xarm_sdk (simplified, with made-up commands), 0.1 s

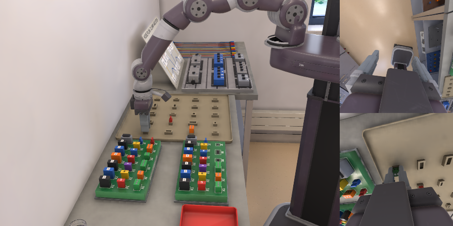R 408 -550 30, 0 0 -100, -87 -49 0, 16. L 523 195 193, 0 0 -100, 0 -100 0, 94. Base. Camera 1205 176 644, -70 -54 -46, -59 81 -4
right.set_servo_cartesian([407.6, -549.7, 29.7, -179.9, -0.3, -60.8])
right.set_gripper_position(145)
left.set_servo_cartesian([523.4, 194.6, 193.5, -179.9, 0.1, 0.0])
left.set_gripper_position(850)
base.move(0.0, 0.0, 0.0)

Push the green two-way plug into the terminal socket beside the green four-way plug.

right.set_servo_cartesian([407.6, -550.4, 30.4, -180.0, -0.1, -60.8])
right.set_gripper_position(1)
left.set_servo_cartesian([523.4, 194.8, 193.4, -179.9, 0.1, 0.0])
